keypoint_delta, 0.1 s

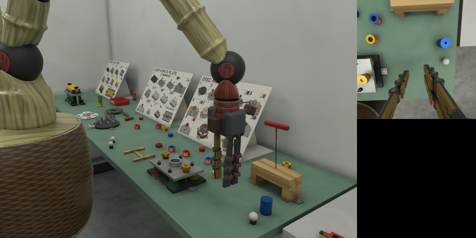R 115 352 684, 0 100 0, 54 0 -84, 37. Base. Camera 449, 0 28 96, 100 1 0

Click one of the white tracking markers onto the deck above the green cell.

R533510460494501495507500505 B500500500
